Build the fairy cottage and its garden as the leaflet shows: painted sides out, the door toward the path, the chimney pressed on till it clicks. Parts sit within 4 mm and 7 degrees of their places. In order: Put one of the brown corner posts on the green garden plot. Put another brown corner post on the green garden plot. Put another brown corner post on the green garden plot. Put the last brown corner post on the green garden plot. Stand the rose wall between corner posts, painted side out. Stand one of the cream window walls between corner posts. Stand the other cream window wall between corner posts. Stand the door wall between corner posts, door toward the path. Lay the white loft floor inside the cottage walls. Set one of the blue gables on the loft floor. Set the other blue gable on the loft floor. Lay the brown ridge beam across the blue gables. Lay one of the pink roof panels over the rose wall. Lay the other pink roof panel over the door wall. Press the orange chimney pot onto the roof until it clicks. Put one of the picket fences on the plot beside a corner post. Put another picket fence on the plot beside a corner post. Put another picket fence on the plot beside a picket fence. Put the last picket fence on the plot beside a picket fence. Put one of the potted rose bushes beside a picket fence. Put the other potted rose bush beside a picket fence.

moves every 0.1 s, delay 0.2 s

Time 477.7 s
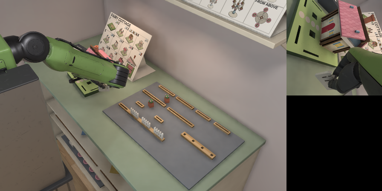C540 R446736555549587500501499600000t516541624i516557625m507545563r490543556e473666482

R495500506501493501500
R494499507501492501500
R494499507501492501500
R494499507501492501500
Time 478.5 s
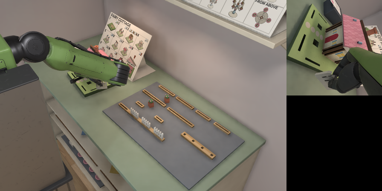C540 R442735560546588510483497599000t516541624i516557625m507545563r490543555e474664483

R494498506501492500500
R493498506501492501500
R493498506501492501500
R493498505501492501500
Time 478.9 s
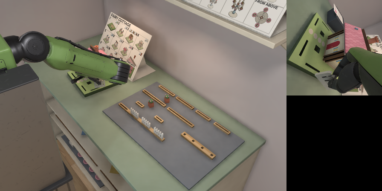C540 R439735563544588517472496596000t516541624i516557625m507545563r490543555e474663484

R493498505501492501500
R493498505501492500500
R493498505501492500500
R492498505501492501500
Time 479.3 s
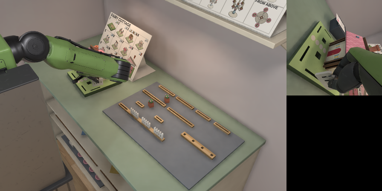C540 R436734565541588523461494592000t516541624i516557625m507545563r490543555e475661485

R493501504501492501500t501512496
R493504504501493500500
R495508503501495500500
R497512501
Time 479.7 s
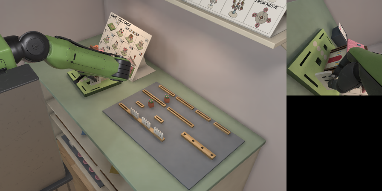C540 R433734567537588529450492586000t516541624i516557625m507545563r490543555e475661485

R500514500
R500512500500500500500
R500507500500500500500
hold
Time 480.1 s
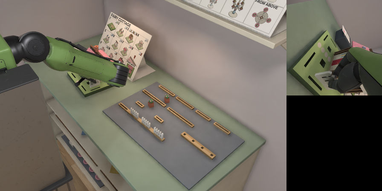C540 R432738568536588531446492584000t516541624i516557625m507545563r490543555e473666483

hold
R500500500
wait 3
R499495500e500495500
R500486500e500487500
